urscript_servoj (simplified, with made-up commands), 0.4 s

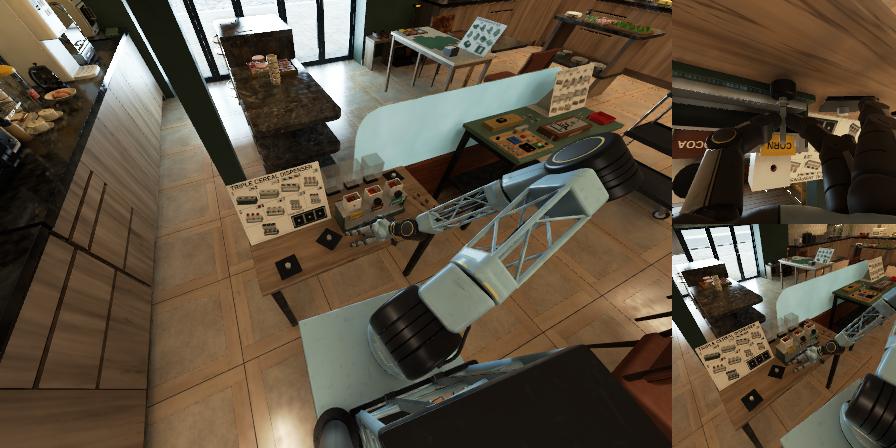R joints 75 64 39 135 -45 -23 -134, 572 -135 70, 67 39 -64, -50 86 0, 2, tips 0 -15 175, 30 104 173, 0 10 177, -30 97 175. Torso joints 555. Base. Camera 11 181 937, 57 -18 -80, -30 -96 0
servoj([1.3052, 1.1139, 0.6816, 2.3576, -0.7818, -0.3995, -2.3335])
rq_move(252)
set_thumb([0.000, -0.015, 0.175])
set_index([0.030, 0.104, 0.173])
set_middle([0.000, 0.010, 0.177])
set_ring([-0.030, 0.097, 0.175])
set_torso([0.555])
set_base([0.000, 0.000, 0.0000])

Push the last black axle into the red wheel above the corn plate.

servoj([1.3355, 1.0881, 0.7112, 2.3789, -0.7780, -0.3783, -2.3276])
rq_move(255)
set_thumb([0.000, -0.001, 0.168])
set_index([0.030, 0.102, 0.174])
set_middle([0.000, -0.014, 0.164])
set_ring([-0.030, 0.095, 0.176])
set_base([0.000, 0.000, -0.0003])
